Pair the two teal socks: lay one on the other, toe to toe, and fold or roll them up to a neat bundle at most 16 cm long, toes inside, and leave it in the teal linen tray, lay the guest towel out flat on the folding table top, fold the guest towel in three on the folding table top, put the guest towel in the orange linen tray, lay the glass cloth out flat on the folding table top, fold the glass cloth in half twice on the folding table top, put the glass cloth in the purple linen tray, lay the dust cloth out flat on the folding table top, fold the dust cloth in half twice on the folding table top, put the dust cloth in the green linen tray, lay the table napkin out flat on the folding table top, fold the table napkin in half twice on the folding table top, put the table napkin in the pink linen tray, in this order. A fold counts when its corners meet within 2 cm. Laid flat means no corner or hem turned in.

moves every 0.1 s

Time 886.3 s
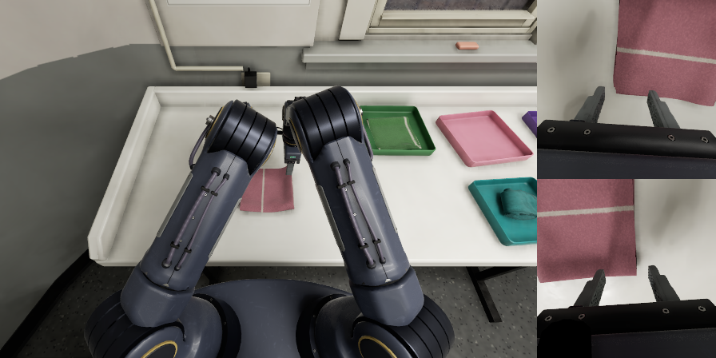C556 R516677383496600500500500600060e520570321 L480679382503600500501500400060e488575318 E500556

R494501490 L502499492500500499504
R491503486500499501500 L502500487500501498500
R489505484499499502506 L502502485500501498503
R489507485499500502500 L503503486500500498500
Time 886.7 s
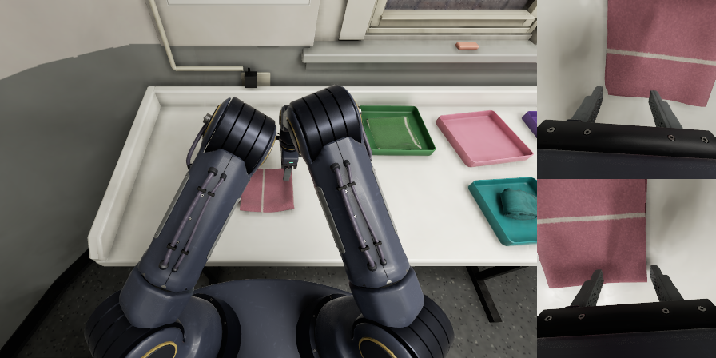C556 R513679378495600500499500600066e519568319 L481680378505600500500500400064e488572317 E500556

R489509486500500502503e503499501 L503505486499500498505
R490511487500500502500e504500502 L502508487499500498500
R491512488 L502511489
R493511491500500501500 L502512491500500499500
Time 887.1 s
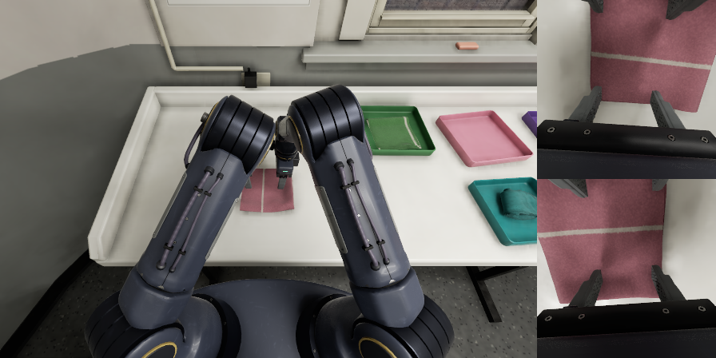C556 R508684373493600499499501600069e519568319 L482683373508600499500499400069e488571317 E500556

R495508494 L501510493
R498504496 L500505496
R499501498 L500501498500500500504
hold
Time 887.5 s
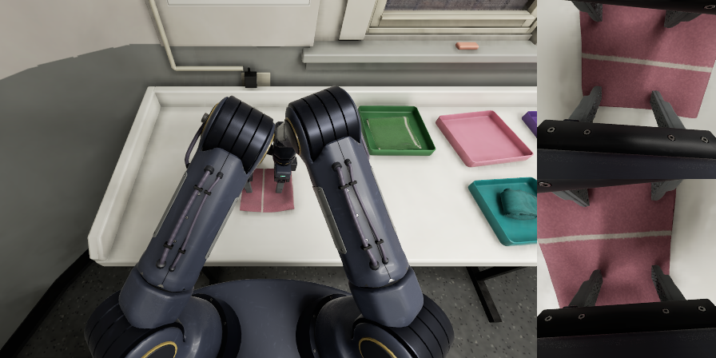C556 R507686371492600500499500600069e519569320 L483686372508600499500499400069e488572317 E500556

L500499499
L500499499501500500497
hold
hold
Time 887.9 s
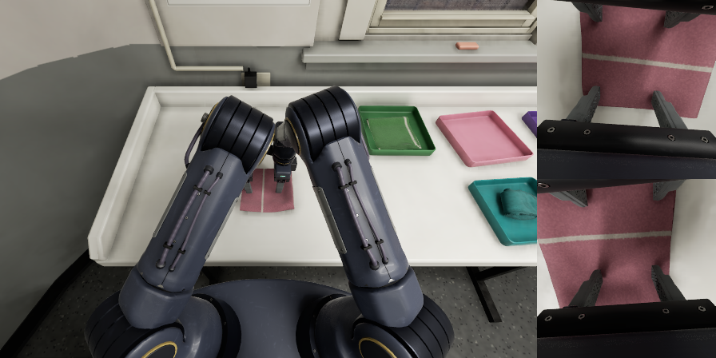C556 R507686371492600499499500600069e519569320 L483686372508600500500500400070e488572317 E500556

R500500499 L500500499
R500503499 L500503499
R500506499 L500507499
R500506499 L500507499
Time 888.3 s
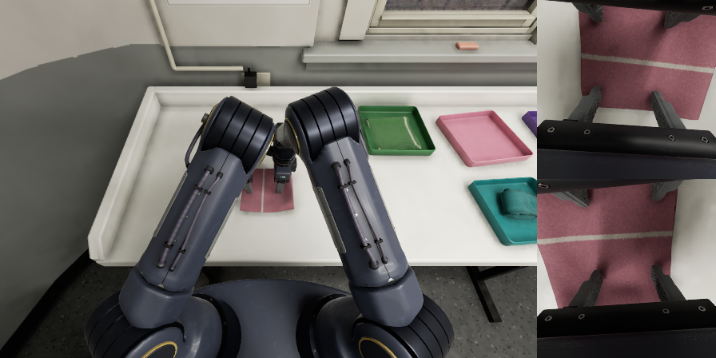C556 R507687371492600499499501600069e518570320 L483687372508600500500500400070e488572318 E500556

R500504499 L500505499
R500503499 L500504499
L500503499
R500502499 L500502499
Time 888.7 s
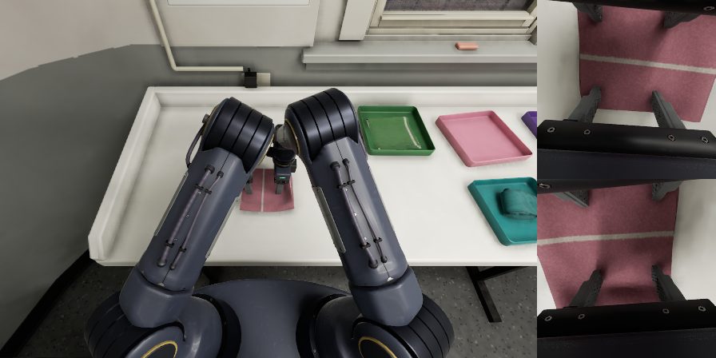C556 R507688372492600500499500600069e518571321 L483688372508600500500500400070e487573319 E500556

L500501498
R500501496 L500501496
R500501493 L500501493
R500501489 L500501489
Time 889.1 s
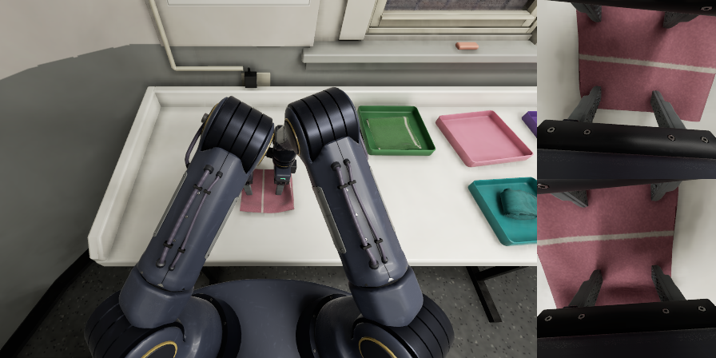C556 R507688370492600500499500600070e518570320 L483688370508600500500500400070e487572318 E500556

R500501486 L500501486
R500501484 L500501484
R500501482 L500501483
R500501480 L500501481
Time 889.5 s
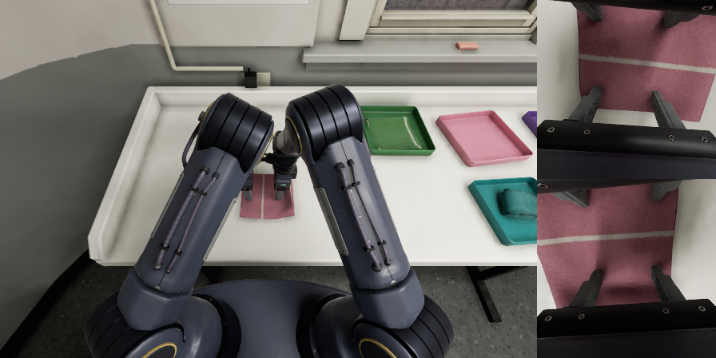C556 R507688365492600500499500600070e519567318 L483688365508600500500500400070e487569316 E500556

R500501479 L500501480
R500501479 L500501479
R500501478 L500501478
R500501476 L500501477
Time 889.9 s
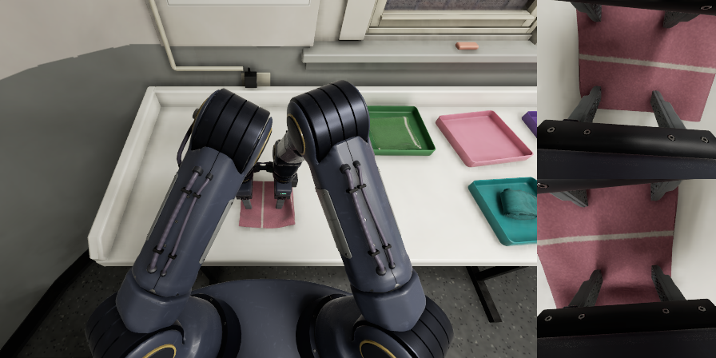C556 R507688357492600500499500600070e519564316 L483688357508600500500500400070e487566313 E500556

R500501475 L500501476
R500501475 L500501476
R500502476 L500501476
R500501475 L500501476
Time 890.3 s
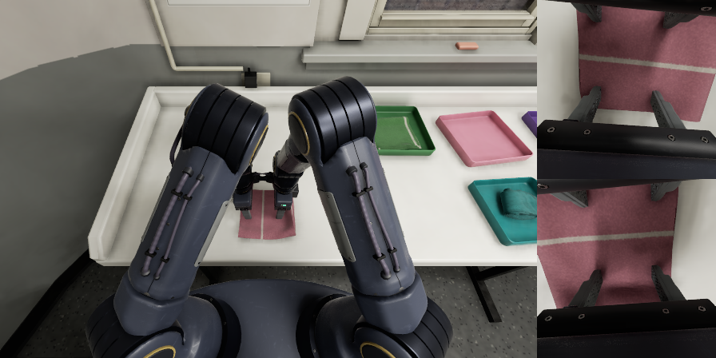C556 R507688348492600500499500600070e519560313 L483688348508600500500500400070e486562310 E500556

R500501475 L500501476
R500501476 L500501476
R500501477 L500501477
R500501478 L500501478
